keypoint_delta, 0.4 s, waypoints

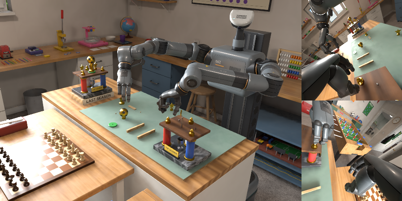R -105 546 1268, 0 100 0, -3 0 -100, 30, tips 17 24 124, 26 70 124, 6 70 124, -13 40 67. L 100 576 1184, -3 100 1, 84 3 -55, 40, tips 17 -19 123, 26 -75 125, 6 -75 125, -13 -41 67. Base. Camera 799, 1 40 91, 100 -2 0

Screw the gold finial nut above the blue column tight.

R500501500500499495500500504t500500500i500500500m500500500r500500500 L500505500496499504504499499t500497500i500503500m500503500r500500500 B500500500
